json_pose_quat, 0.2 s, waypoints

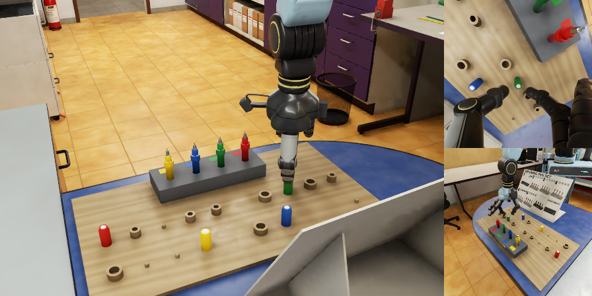R 528 -362 82, 2 -5 -100, 28 -96 5, 33, tips 0 -30 176, 30 118 163, 0 26 178, -30 123 158. Camera 254 378 566, 44 -75 -49, -87 -49 -3
{"arm": {"position": [0.528, -0.362, 0.082], "rotation": [0.025, 0.990, 0.140, 0.006], "gripper": 0.033, "thumb": [0.000, -0.030, 0.176], "index": [0.030, 0.118, 0.163], "middle": [0.000, 0.026, 0.178], "ring": [-0.030, 0.123, 0.158]}}

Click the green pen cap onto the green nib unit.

{"arm": {"gripper": 0.034, "index": [0.030, 0.123, 0.158], "middle": [0.000, 0.027, 0.178], "ring": [-0.030, 0.125, 0.157]}}
